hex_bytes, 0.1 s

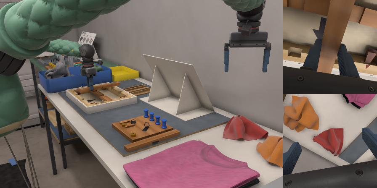R 340 209 901, 0 100 0, -98 0 19, 110. L -314 432 1532, 0 100 -1, 50 -1 -87, 29. Base. Camera 530, -1 30 95, 100 4 0

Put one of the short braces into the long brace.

8008008008008008000007F970883A800800800FFF800800800
